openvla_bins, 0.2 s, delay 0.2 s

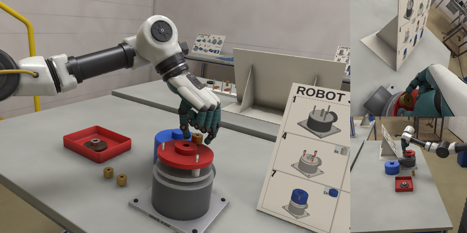R 49 42 607, -8 94 34, 91 20 -36, 18, tips 15 24 124, 15 70 125, 7 43 73, -10 41 63, -21 40 56. Base. Camera 387, 8 -94 -33

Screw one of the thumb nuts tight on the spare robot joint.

127 128 127 133 76 109 47 128 128 128 128 128 128 128 128 128 128 128 128 128 128 129 128 128 128
